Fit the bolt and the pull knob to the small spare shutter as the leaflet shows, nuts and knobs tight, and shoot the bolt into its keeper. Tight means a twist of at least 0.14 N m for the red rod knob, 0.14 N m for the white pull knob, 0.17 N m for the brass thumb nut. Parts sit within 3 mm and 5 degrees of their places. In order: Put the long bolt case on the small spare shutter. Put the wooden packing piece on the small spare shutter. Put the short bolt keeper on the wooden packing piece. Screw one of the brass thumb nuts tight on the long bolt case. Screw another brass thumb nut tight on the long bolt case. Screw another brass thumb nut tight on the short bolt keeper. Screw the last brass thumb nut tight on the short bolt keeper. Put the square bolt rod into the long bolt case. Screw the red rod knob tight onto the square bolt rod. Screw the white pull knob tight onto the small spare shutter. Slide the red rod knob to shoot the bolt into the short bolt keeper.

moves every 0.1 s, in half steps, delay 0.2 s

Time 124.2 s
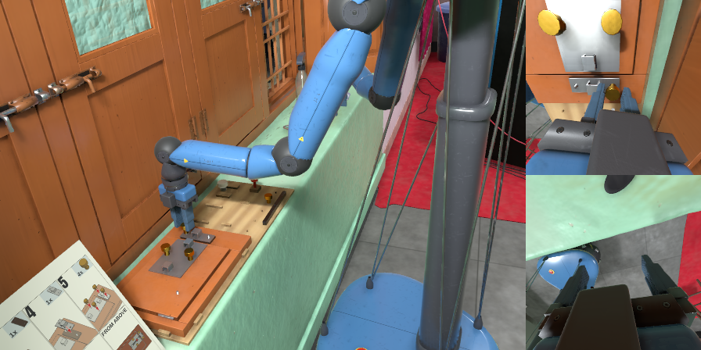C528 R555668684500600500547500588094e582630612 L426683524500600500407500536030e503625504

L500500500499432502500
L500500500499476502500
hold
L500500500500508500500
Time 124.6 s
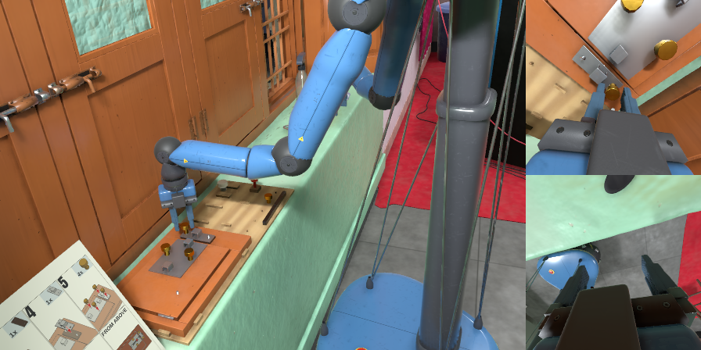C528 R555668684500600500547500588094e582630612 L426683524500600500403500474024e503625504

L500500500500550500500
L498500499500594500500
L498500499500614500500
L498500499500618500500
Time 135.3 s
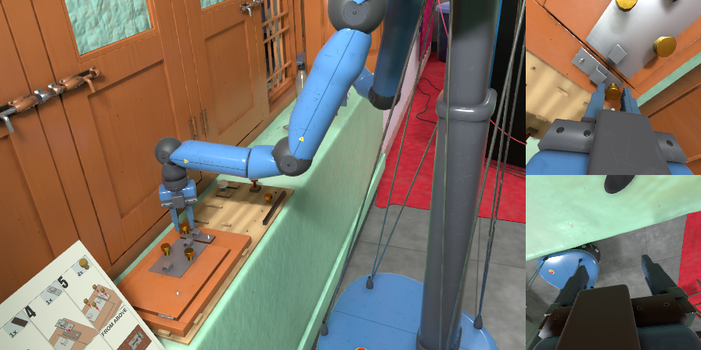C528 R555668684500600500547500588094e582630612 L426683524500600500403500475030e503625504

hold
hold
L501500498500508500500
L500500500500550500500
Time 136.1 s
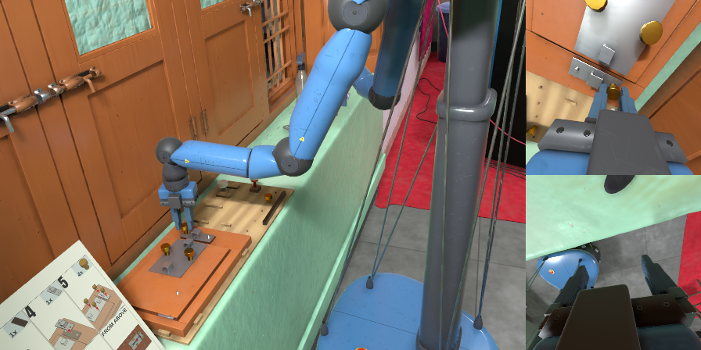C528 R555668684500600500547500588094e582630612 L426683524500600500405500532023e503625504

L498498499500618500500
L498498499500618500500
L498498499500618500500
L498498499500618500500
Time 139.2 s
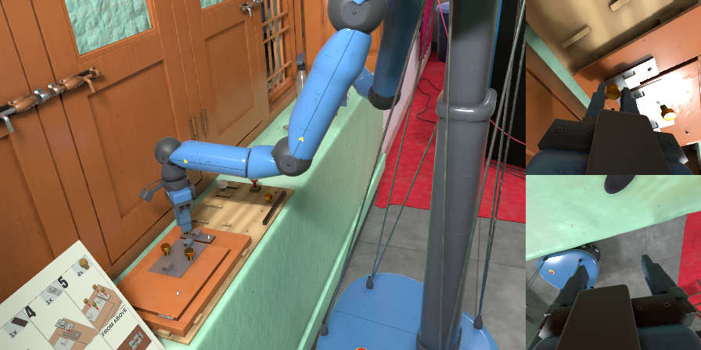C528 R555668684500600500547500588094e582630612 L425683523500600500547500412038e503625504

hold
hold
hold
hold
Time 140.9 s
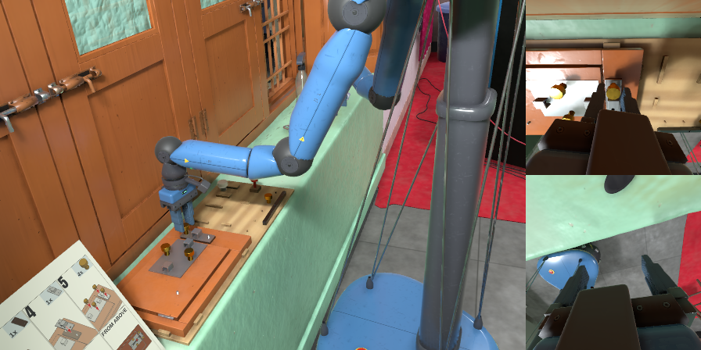C528 R555668684500600500547500588094e582630612 L426683523500600500537500593030e503625504

L500500500500382500500
L500500500500382500500
L500498500500382500500
L500498500500384500500
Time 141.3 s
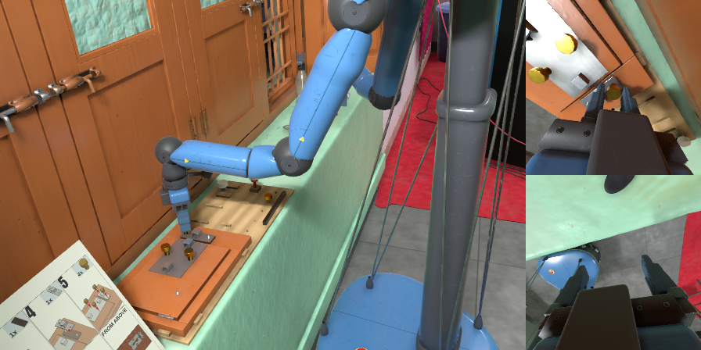C528 R555668684500600500547500588094e582630612 L426683523500600500450500587030e503625504

L500500500500384500500
L500500500500382500500
L500500500500382500500
L502502501500408500470
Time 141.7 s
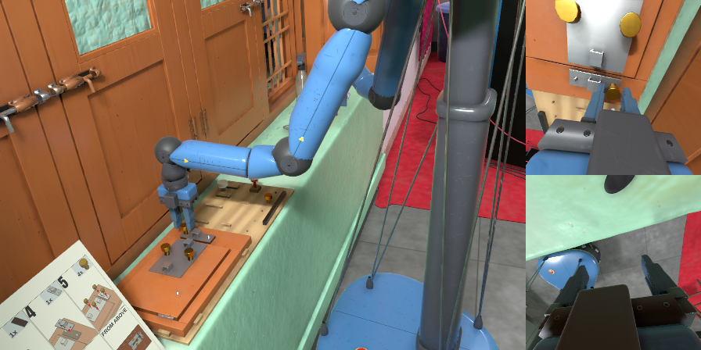C528 R555668684500600500547500588094e582630612 L426683523500600500401500515030e503625504

L502500501500456500500
hold
hold
hold
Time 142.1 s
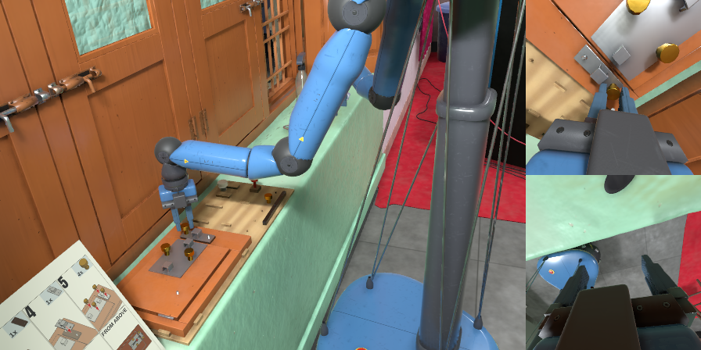C528 R555668684500600500547500588094e582630612 L426683523501600500404501474023e503625504

hold
L500500500500528500500
L500498500500574500500
L500498500502606501500
L500498500502616501500
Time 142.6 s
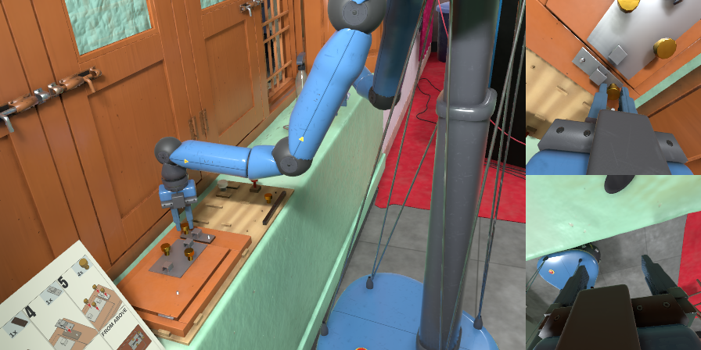C528 R555668684500600500547500588094e582630612 L426683523501600500400501500023e503625504

L500498500500618500500
L500498500499618502500
L500498500500618500500
L500498500500618500500
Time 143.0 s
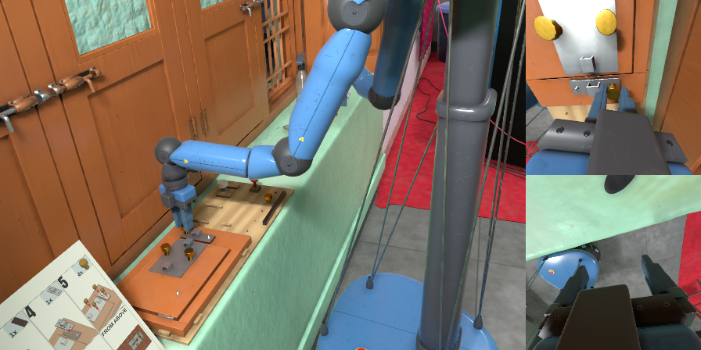C528 R555668684500600500547500588094e582630612 L426683523500600500437500578023e503625504

L500498500500618500500
L500498500500616500500
L501498498500616500500
L501498498500618500500
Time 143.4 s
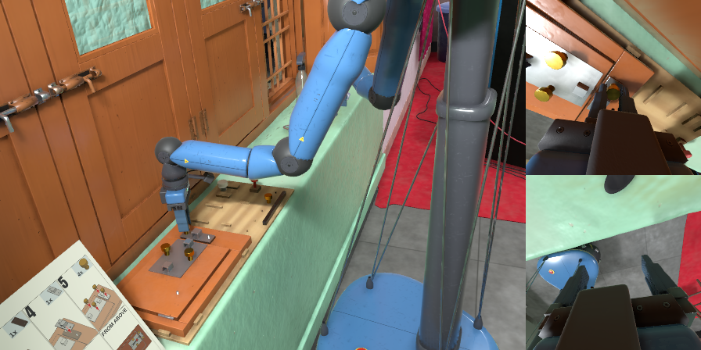C528 R555668684500600500547500588094e582630612 L426683523500600500521500598023e503625504

L503498499500618500500
L503498499500618500500
L503498499500618500500
L503498499500618500500
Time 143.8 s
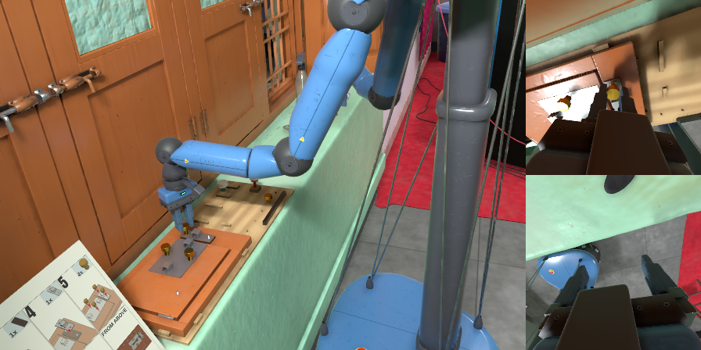C528 R555668684500600500547500588094e582630612 L426683524500600500590500544023e504626504

L503498499500618500500
L501498498500616500500
L501498498500618500500
L501498498500618500500
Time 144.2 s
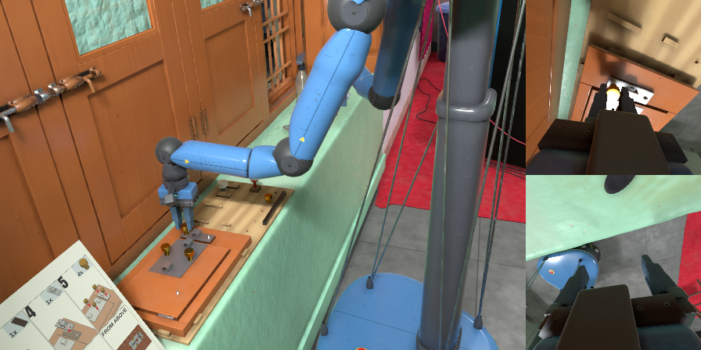C528 R555668684500600500547500588094e582630612 L426683523500600500591500458023e504626504

L501498498500590500500
L501498498500542500500
L501498498500510500500
hold
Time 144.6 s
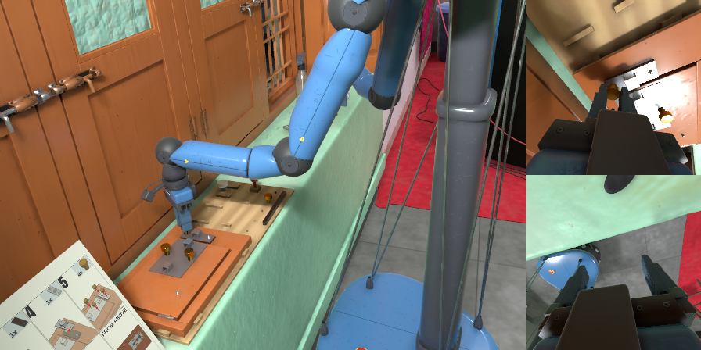C528 R555668684500600500547500588094e582630612 L426683523500600500548500412023e503625504

hold
L501498498500500500515
L501498498500500500507
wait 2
L500500500500472500500
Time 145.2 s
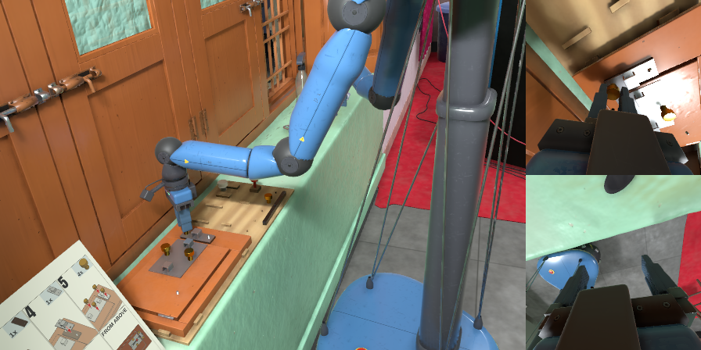C528 R555668684500600500547500588094e582630612 L426683523500600500547500412035e503625504

L500498500500426500500
L500498500500394500500
L500498500500384500500
L500500500500382500500
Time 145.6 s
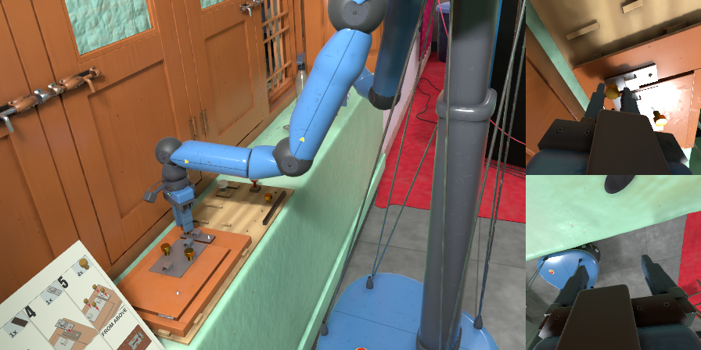C528 R555668684500600500547500588094e582630612 L426683523500600500576500435030e503626504

L500500500500382500500
L500500500500382500500
L500498500500382500500
L500498500501382498500
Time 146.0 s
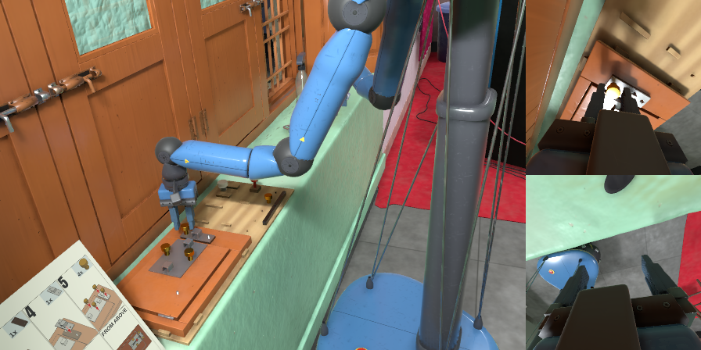C528 R555668684500600500547500588094e582630612 L426683523500600500598500519030e504626504

L500498500501384498500
L500500500500384500500
L500500500500382500500
L500500500500382500500
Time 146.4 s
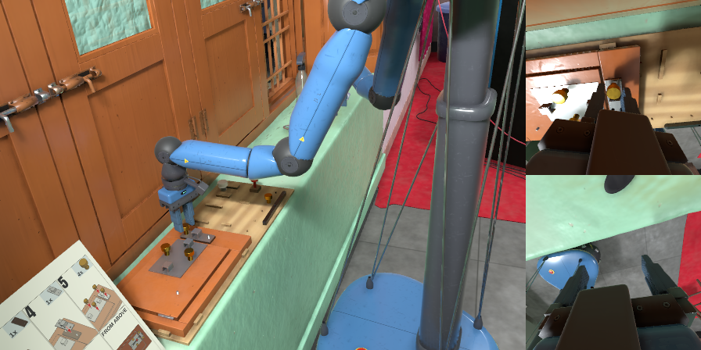C528 R555668684500600500547500588094e582630612 L426683523500600500547500588030e503625504

L500498500500382500500
L500498500500382500500
L500500500500382500500
L502500501500382500500
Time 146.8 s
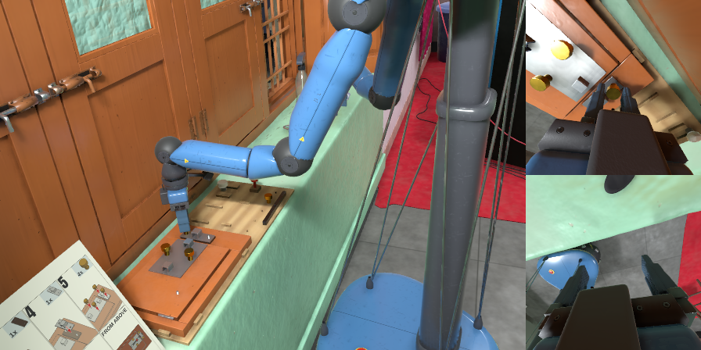C528 R555668684500600500547500588094e582630612 L426683523500600500460500592030e503625504

L502500501500384500500
L500500500500384500500
L498500499500382500500
L500500500500408500470
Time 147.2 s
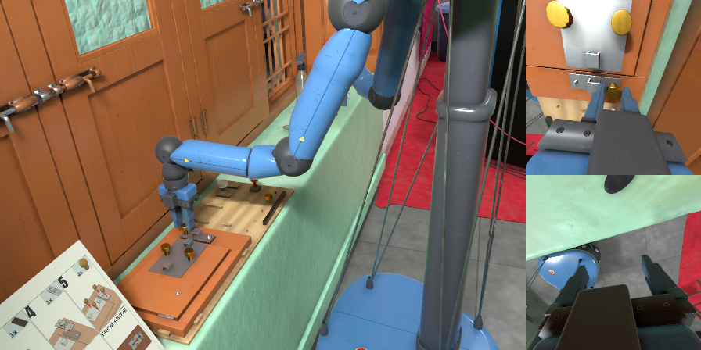C528 R555668684500600500547500588094e582630612 L426683523500600500404500526030e503625504

L500500500500456500500
hold
L501500498
hold
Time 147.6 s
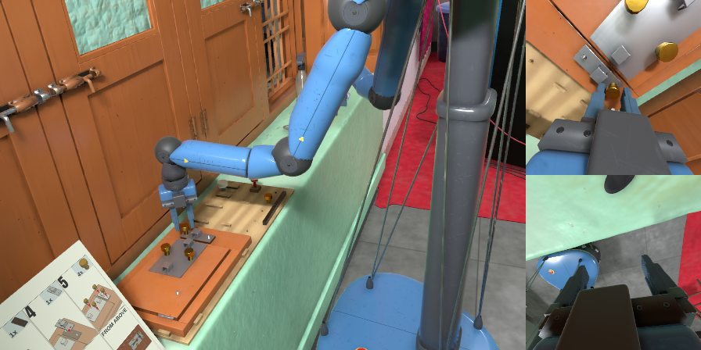C528 R555668684500600500547500588094e582630612 L425683523500600500404500473028e503625504

hold
L500500500500528500500
L500500500500574500500
L500500500500606500500
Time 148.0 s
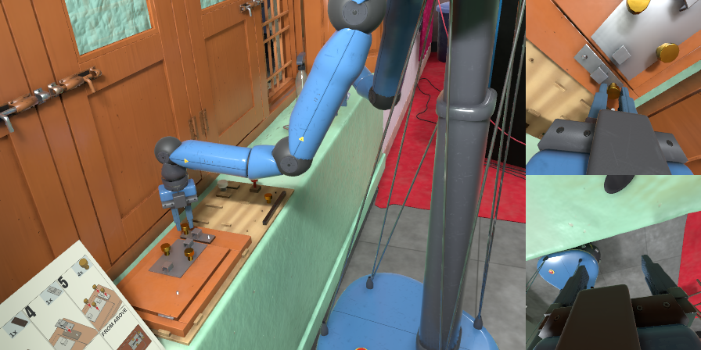C528 R555668684500600500547500588094e582630612 L426683524500600500402500482023e503625504

L500500500500616500500
L498500499500618500500
L499500497502618501500
L499500497502618501500
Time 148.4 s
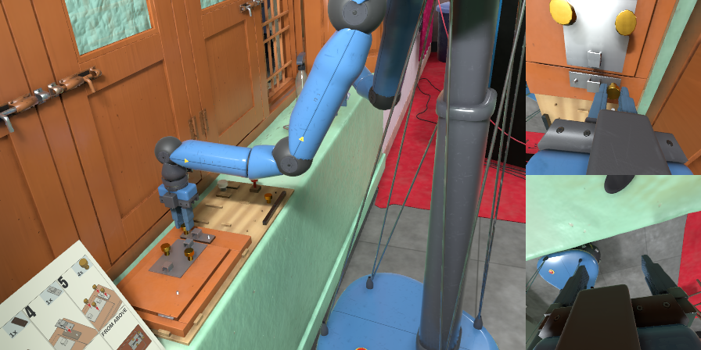C528 R555668684500600500547500588094e582630612 L426683524500600500421500562023e503625504

L498500499500618500500
L500500500500618500500
L500500500499618502500
L500500500499618502500
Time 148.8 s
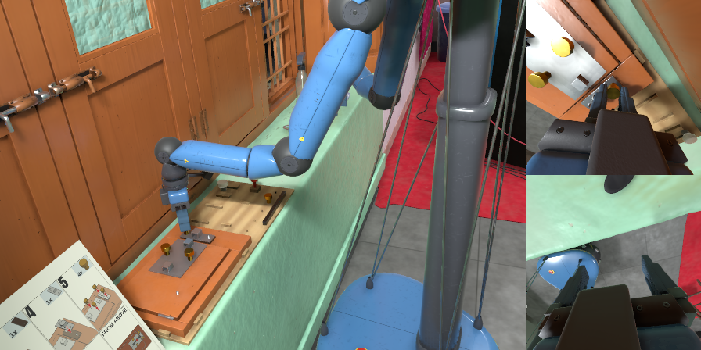C528 R555668684500600500547500588094e582630612 L426683523500600500499500600023e503625504

L500500500500616500500
L500500500500616500500
L500500500500618500500
L500500500500618500500
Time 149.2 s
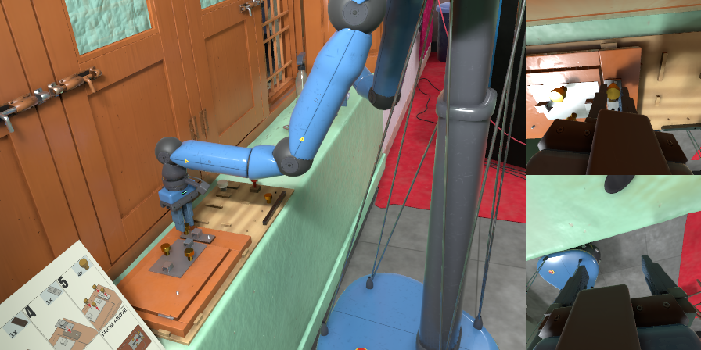C528 R555668684500600500547500588094e582630612 L426683523500600500577500564023e503625504

L500500500500618500500
L500500500500618500500
L500500500500618500500
L500500500500620500500
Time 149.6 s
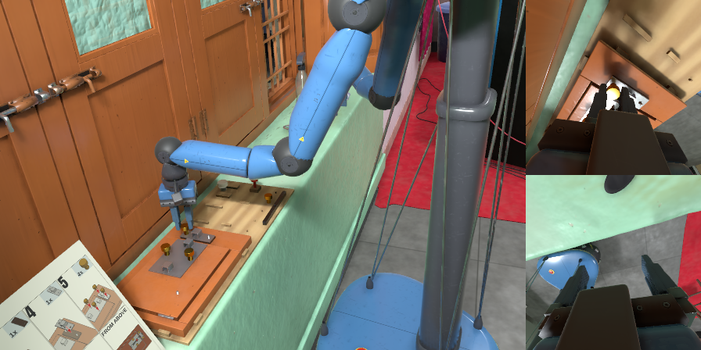C528 R555668684500600500547500588094e582630612 L426683523500600500598500480024e503625504

L501500498500620500500
L501500498500594500500
L500500500500550500500
L500500500500518500500
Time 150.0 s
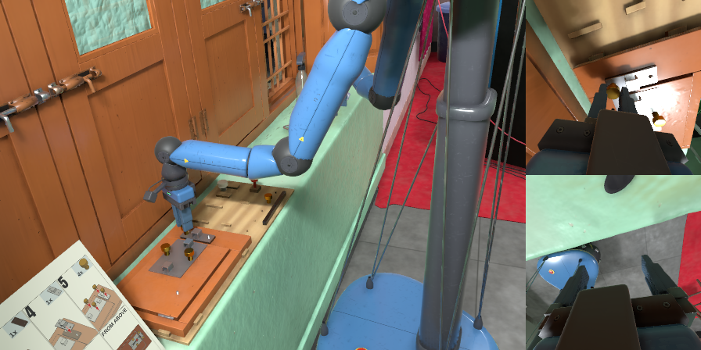C528 R555668684500600500547500588094e582630612 L426683523500600500552500414023e503625504

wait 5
L500502500
hold
hold
L500502500500508500500
L501502498500514500500
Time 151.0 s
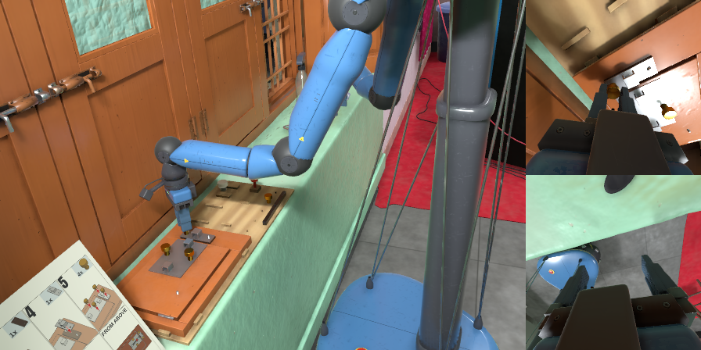C528 R555668684500600500547500588094e582630612 L426683523500600500545500411023e503625504

hold
hold
L502502501500502500515
L502502501500502500507
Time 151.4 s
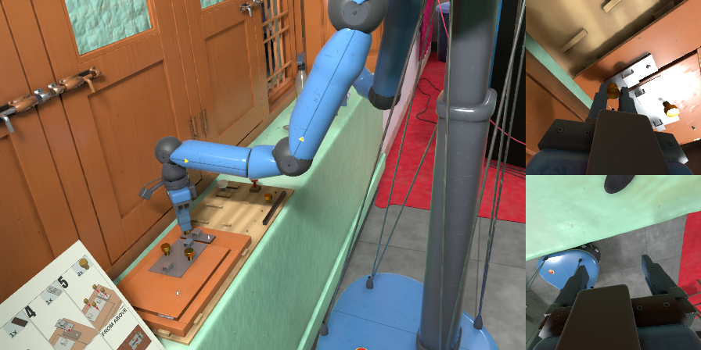C528 R555668684500600500547500588094e582630612 L426683523500600500540500408023e503625504

hold
hold
hold
hold
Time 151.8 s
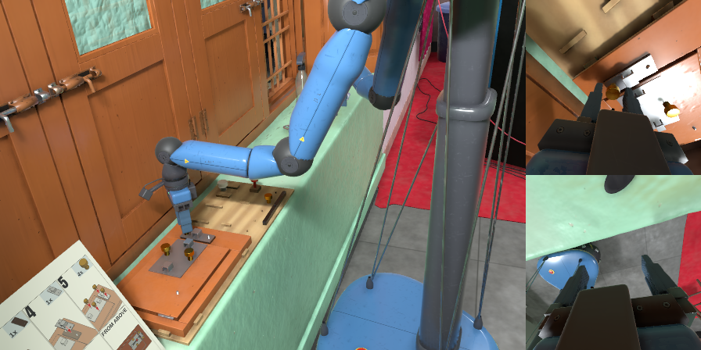C528 R555668684500600500547500588094e582630612 L426683523500600500539500408030e503625504

L499500497500492500500
L499498497500456500500
L500498500500418500500
L500498500500400500500
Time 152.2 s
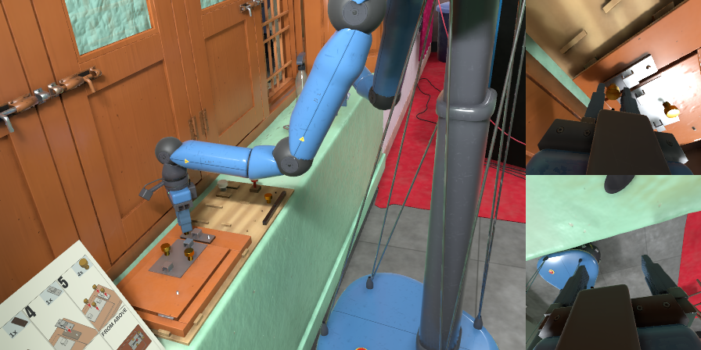C528 R555668684500600500547500588094e582630612 L426683523500600500545500411030e503625504

L500500500500398500500
L500500500500396500500
L500500500500396500500
L500498500500398500500
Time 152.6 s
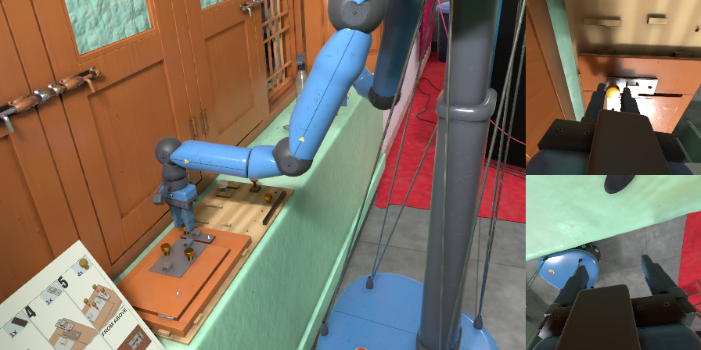C528 R555668684500600500547500588094e582630612 L426683523500600500594500465030e503625504

L502498501500396500500
L502500501500396500500
L500500500500398500500
L498500499500398500500
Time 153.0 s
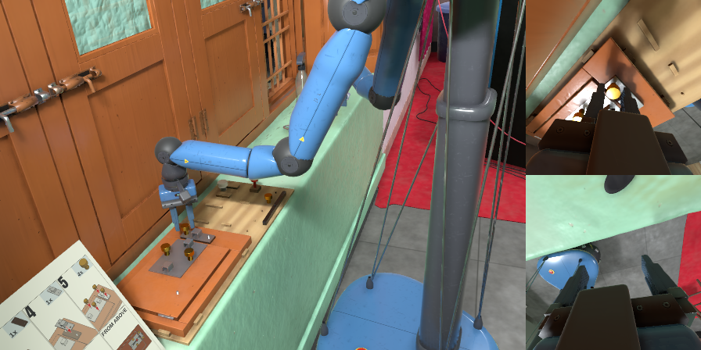C528 R555668684500600500547500588094e582630612 L426683523500600500591500542030e503626504

L498502499500404500470
L500502500500440500500
L500500500500480500500
hold
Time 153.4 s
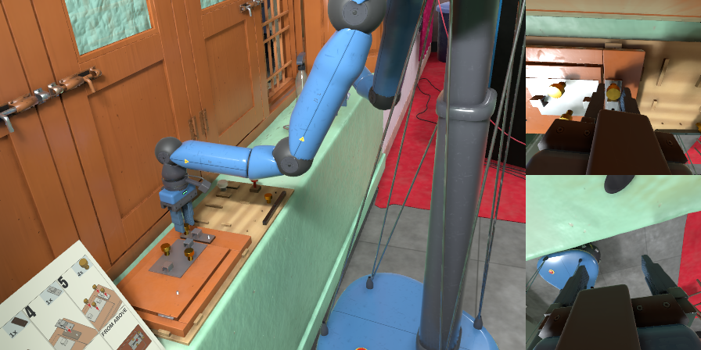C528 R555668684500600500547500588094e582630612 L426683523500600500540500592030e503625504

hold
L501500498500500500500
L501500498500506500500
L501500498500542500500
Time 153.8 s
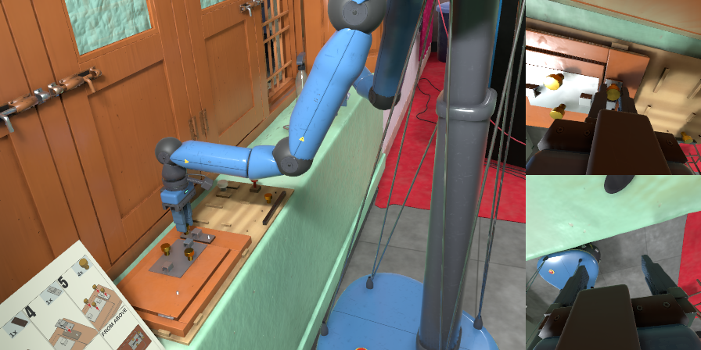C528 R555668684500600500547500588094e582630612 L426683524500600500537500593023e503625504

L500500500500580500500
L500500500500598500500
L500500500500600500500
L501500498500600500500
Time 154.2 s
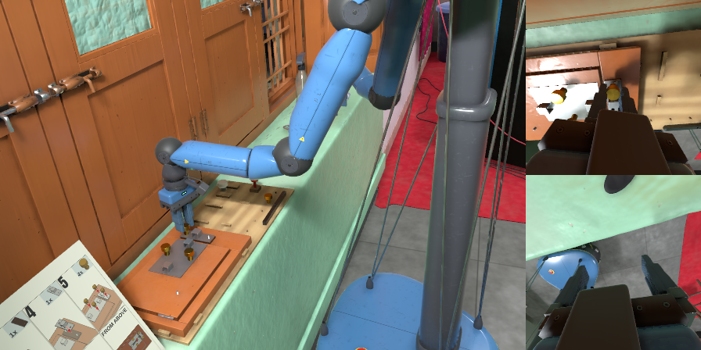C528 R555668684500600500547500588094e582630612 L426683524500600500577500564024e503625504

L501500498500600500500
L500500500500600500500
L499500502500600500500
L502502501500600500500
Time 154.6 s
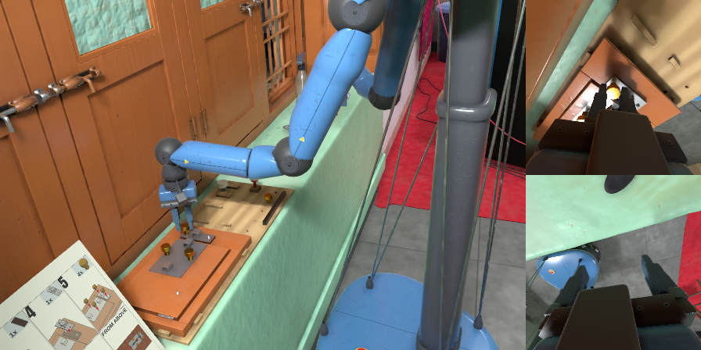C528 R555668684500600500547500588094e582630612 L426683523500600500600500494024e503625504

L501502498500600500500
L501500498500600500500
L501500498500594500500
L502500501500564500500
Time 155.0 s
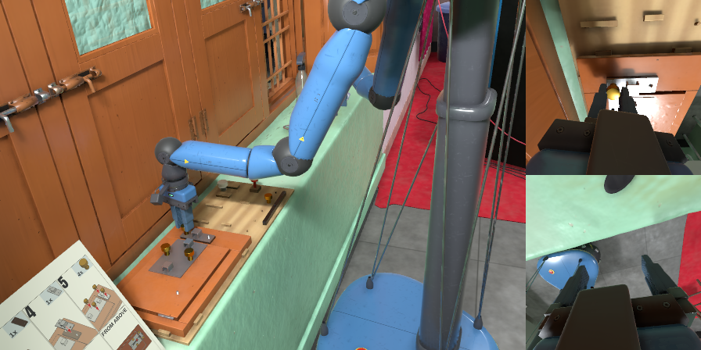C528 R555668684500600500547500588094e582630612 L426683523500600500569500428024e503625504

L502500501500528500500
hold
L503500499500502500500
hold
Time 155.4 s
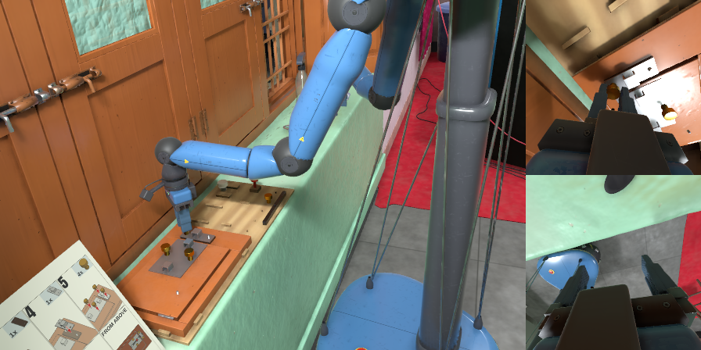C528 R555668684500600500547500588094e582630612 L426683523500600500545500411023e503625504

hold
L502500501500508500500
L502500501500514500500
hold
hold
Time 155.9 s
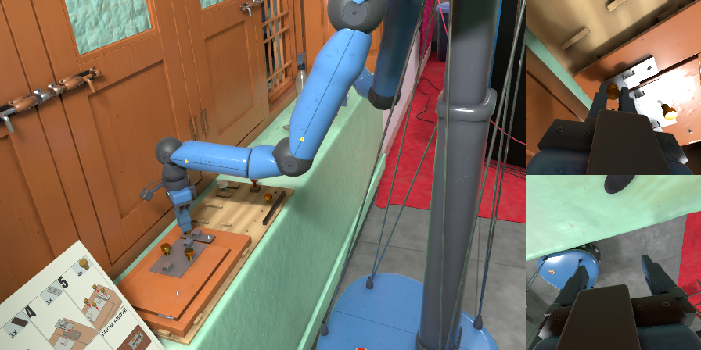C528 R555668684500600500547500588094e582630612 L426683523500600500542500409023e503626504

L501500498501508498500
L501500498500514500500
L501500498500510500500
hold
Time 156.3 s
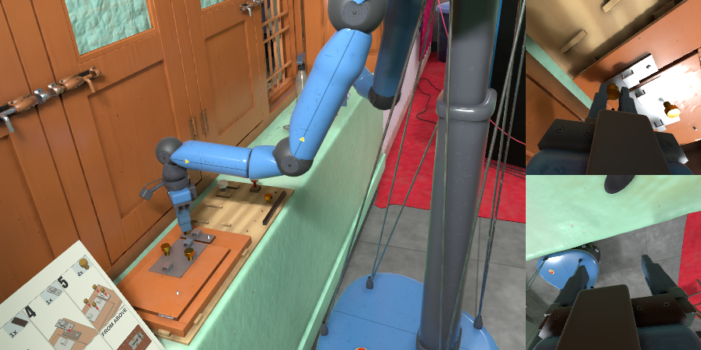C528 R555668684500600500547500588094e582630612 L426683523500600500536500407023e503626504

hold
L500500500500508500500
L500500500500514500500
hold
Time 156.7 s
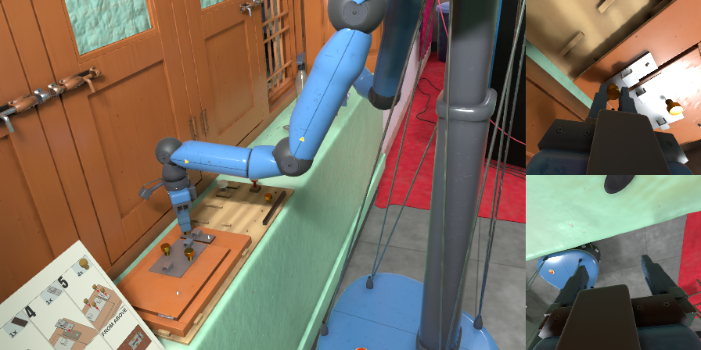C528 R555668684500600500547500588094e582630612 L426683523500600500533500406023e503625504

hold
L500500500500502500514
L500500500500502500507
hold
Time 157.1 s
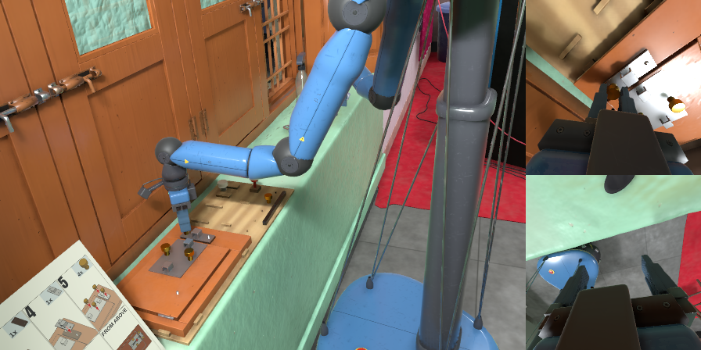C528 R555668684500600500547500588094e582630612 L426683523500600500528500404023e503625504

hold
hold
hold
L500498500500492500500
